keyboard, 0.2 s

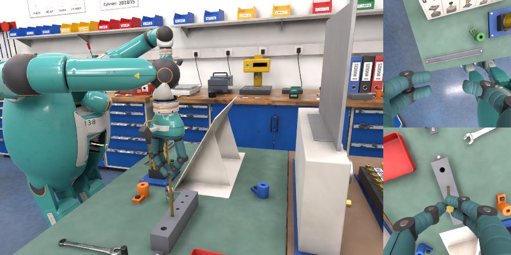R -64 278 621, 0 100 0, -82 0 57, 1, tips 0 -9 145, 12 5 145, -12 13 147. L -114 152 1236, 0 100 0, -56 0 -83, 41, tips 0 30 129, 12 -28 130, -12 -28 130. Base. Camera 457, -1 26 96, 100 4 0

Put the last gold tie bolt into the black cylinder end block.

R> r9 x1
